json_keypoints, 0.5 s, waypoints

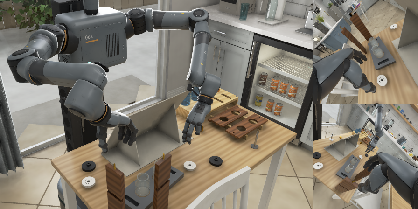R 636 -296 369, 0 0 -100, -14 99 0, 52, tips 17 13 123, 27 81 125, 6 81 124, -16 81 121. L 579 123 179, 0 0 -100, -33 94 0, 84, tips 16 4 124, 28 -96 125, 6 -97 124, -13 -40 66. Base. Camera 1259 -703 937, -64 58 -51, 66 75 3
{"right": {"points": [636.3, -296.0, 488.7, 640.9, -331.6, 368.7, 631.2, -260.4, 368.6], "thumb": [16.6, 12.6, 123.5], "index": [26.7, 80.9, 124.6], "middle": [5.6, 81.1, 124.3], "ring": [-15.7, 81.3, 121.1]}, "left": {"points": [579.0, 123.3, 298.7, 562.2, 172.0, 178.6, 596.6, 74.3, 178.8], "thumb": [16.2, 3.6, 123.9], "index": [28.1, -96.3, 124.8], "middle": [5.6, -96.7, 124.4], "ring": [-13.1, -40.2, 66.3]}, "base": [0.0, 0.0, 0.000]}

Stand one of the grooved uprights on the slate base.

{"right": {"points": [628.2, -298.6, 382.5, 632.1, -334.5, 262.5, 623.6, -262.9, 262.5], "thumb": [16.7, 12.5, 123.5], "index": [26.4, 80.8, 124.3], "middle": [5.6, 81.5, 124.1], "ring": [-15.7, 81.1, 121.1]}, "left": {"points": [551.9, 322.2, 325.3, 513.5, 357.7, 205.5, 589.8, 287.6, 205.1], "thumb": [16.4, 3.8, 123.8], "index": [27.9, -96.5, 124.8], "middle": [5.6, -96.1, 124.3], "ring": [-13.2, -40.0, 66.3]}}
